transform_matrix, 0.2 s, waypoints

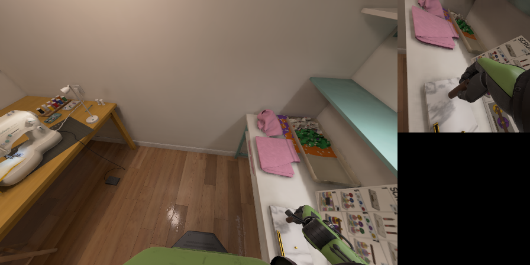R 284 -432 862, 0 0 -100, 68 -73 0, 17, tips 15 31 124, 24 63 125, 6 63 125, -10 43 56. Base. Head 5 48. Camera 129 7 1576, 67 6 -74, 9 -100 0
matrix: 0.734 0.679 0.002 0.284 0.679 -0.734 -0.003 -0.432 0.000 0.003 -1.000 0.862; gripper: 0.017; thumb: 0.015 0.031 0.124; index: 0.024 0.063 0.125; middle: 0.006 0.063 0.125; ring: -0.010 0.043 0.056
base: 0.000 0.000 0.000
head: 0.086 0.837

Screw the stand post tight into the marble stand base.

matrix: 0.806 0.592 -0.007 0.283 0.592 -0.806 -0.003 -0.432 -0.007 -0.002 -1.000 0.861; gripper: 0.002; thumb: 0.017 0.040 0.121; index: 0.023 0.057 0.123; middle: 0.006 0.058 0.123
head: 0.087 0.840
